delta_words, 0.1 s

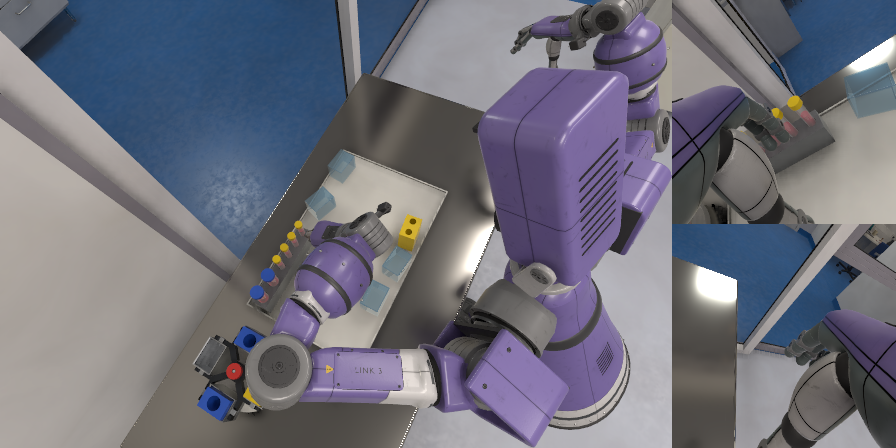R 410 747 748, 0 100 1, -56 0 83, 96, tips 15 -12 123, 21 106 124, 4 106 125, -12 107 122. L -97 862 329, 0 100 0, 90 0 -43, 73, tips 14 -3 125, 24 -90 126, 6 -90 125, -10 -40 66. Base. Camera 1030, -10 91 41, 99 11 0

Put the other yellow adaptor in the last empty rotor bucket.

R right 0 tipaway 0t500500500i500500500m500500500r500500500 L right 55 down 4 away 26 tipaway 0 open 1t500500500i500500500m500500500r500500500
